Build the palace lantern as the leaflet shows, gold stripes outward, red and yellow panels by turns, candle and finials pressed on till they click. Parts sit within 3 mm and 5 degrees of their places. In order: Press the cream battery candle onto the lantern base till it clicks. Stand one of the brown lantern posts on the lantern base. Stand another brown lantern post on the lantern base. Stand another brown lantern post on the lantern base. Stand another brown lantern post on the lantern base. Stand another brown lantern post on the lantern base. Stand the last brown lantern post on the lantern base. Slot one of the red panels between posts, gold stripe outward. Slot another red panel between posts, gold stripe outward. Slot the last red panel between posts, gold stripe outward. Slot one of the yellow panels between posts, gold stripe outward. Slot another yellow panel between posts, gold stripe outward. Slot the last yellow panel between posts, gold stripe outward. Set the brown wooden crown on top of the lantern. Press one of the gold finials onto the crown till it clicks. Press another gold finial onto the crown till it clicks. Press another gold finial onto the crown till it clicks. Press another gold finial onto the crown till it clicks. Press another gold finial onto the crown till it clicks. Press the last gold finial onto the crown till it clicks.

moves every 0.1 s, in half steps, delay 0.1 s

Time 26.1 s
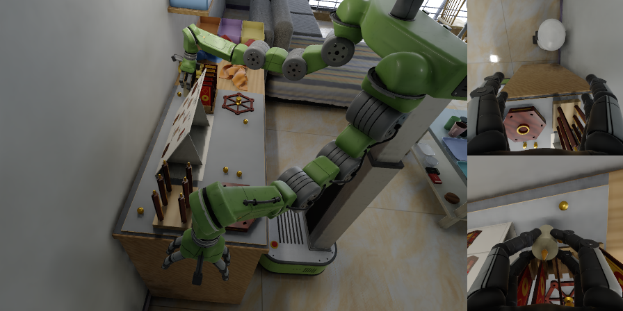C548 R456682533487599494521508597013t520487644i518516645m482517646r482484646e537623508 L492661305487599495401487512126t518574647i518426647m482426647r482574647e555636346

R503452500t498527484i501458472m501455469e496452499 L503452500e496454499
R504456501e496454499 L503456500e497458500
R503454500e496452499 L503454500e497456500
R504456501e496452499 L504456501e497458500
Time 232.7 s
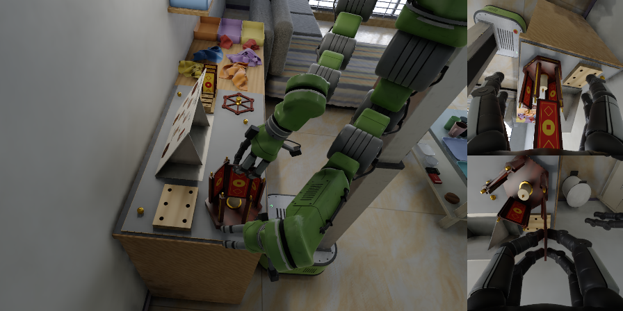C548 R518628355460592501495499400000t518495645i518507645m482507646r482494645e575599418 L526655323490587548402500480126t518574647i518426647m482426647r482574647e581603353

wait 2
R502500504
hold
R503500502
R502500501
R502500501
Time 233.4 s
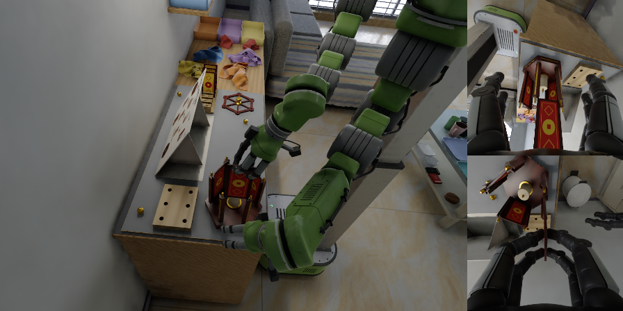C548 R518629355460592501495499400000t518495645i518507645m482507646r482494645e575599418 L526655323490587548402500480126t518574647i518426647m482426647r482574647e581603353

R503500502
R506502502
hold
R503502502
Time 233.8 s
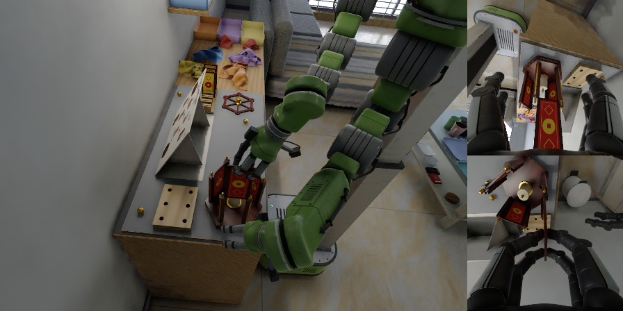C548 R518629355460592501495499400000t518495645i518507645m482507646r482494645e575599418 L526655323490587548402500480126t518574647i518426647m482426647r482574647e581603353

R502502501
R502504501
R503506502
R503506505
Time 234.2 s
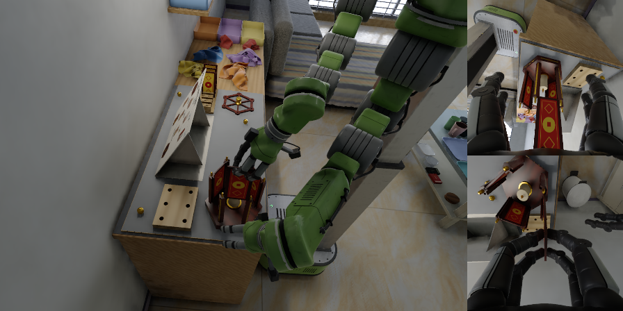C548 R518630354460592501495499400000t518495645i518507645m482507646r482494645e575600418 L526655323490587548402500480126t518574647i518426647m482426647r482574647e581603353

R502504504
R502504504
R503504502
R503504502
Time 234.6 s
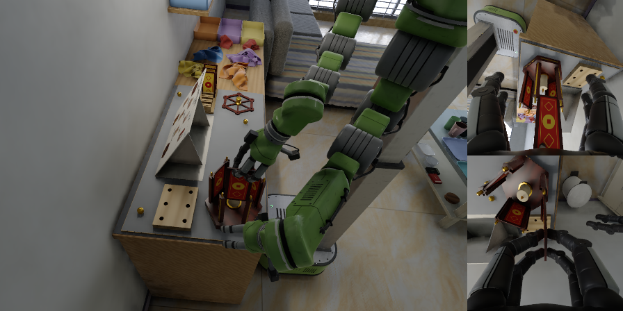C548 R518632355460592501495499400000t518495645i518507645m482507646r482494645e575601419 L526655323490587548402500480126t518574647i518426647m482426647r482574647e581603353

R502502501
hold
hold
hold
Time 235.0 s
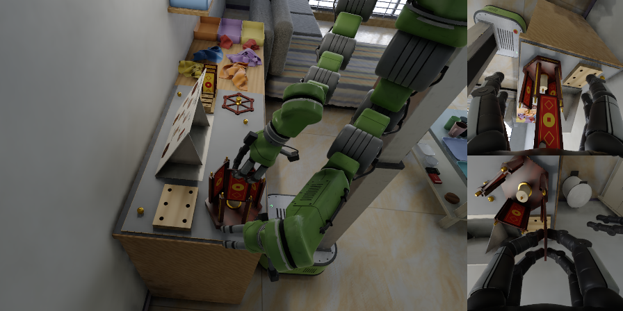C548 R517633354460592501495499400000t518495645i518507645m482507646r482494645e575601419 L526655323490587548402500480126t518574647i518426647m482426647r482574647e581603353

R505502504t500529479i500459468r500541468
R505506504
R503508502
R502510501
R502510501
